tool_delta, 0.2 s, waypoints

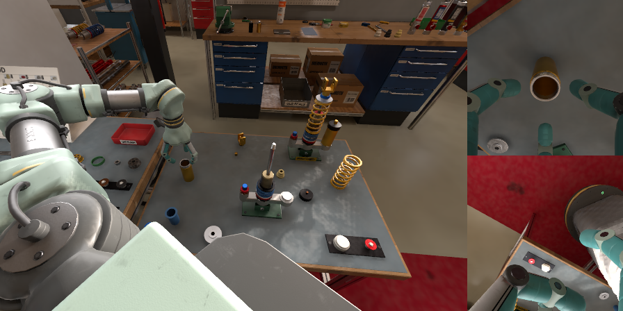R 492 241 -66, 0 100 0, -100 0 4, 71, tips 0 29 102, 44 25 147, -44 26 146. L -184 510 486, 0 100 -1, 6 1 100, 61, tips 0 39 146, 33 -19 147, -34 -19 146. Base. Head 38 46. Camera 1370, 0 72 69, 100 0 0

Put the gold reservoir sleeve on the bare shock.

R500500500500500500501t500500500i501501500m500500500 L504501505499500503499t500500500i500500500m500500500 B500500500
